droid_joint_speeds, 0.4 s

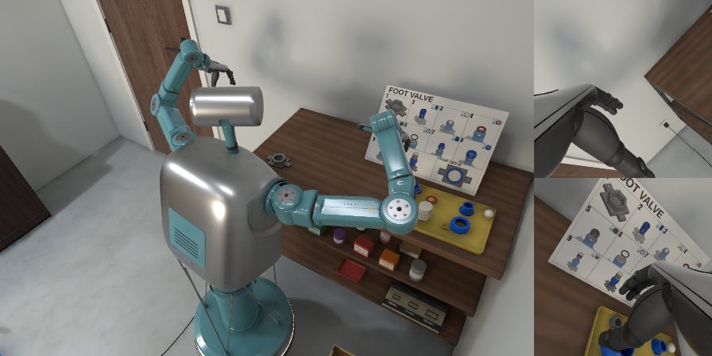R joints 120 72 -77 114 -104 89 -131, 540 -356 163, 0 0 -100, 99 -16 0, 64, tips 15 8 125, 21 86 125, 4 86 125. L joints 105 70 -31 116 89 -115 39, 440 368 261, 0 0 -100, -100 0 0, 96, tips 15 12 123, 21 -106 124, 4 -106 125. Torso joints 154. Base. Camera -436 -739 999, 51 54 -67, 66 -75 -10

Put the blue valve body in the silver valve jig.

[-0.25, 0.40, -0.05, -0.06, -0.07, -0.35, -0.31, 0.34, 0.000, 0.000, 0.000, 0.000, 0.000, 0.000, 0.000, 0.000, 0.000, 0.00, 0.00, 0.00, 0.00, 0.00, 0.00, 0.00, 0.00, 0.000, 0.000, 0.000, 0.000, 0.000, 0.000, 0.000, 0.000, 0.000, 0.000, 0.000, 0.000, 0.000]
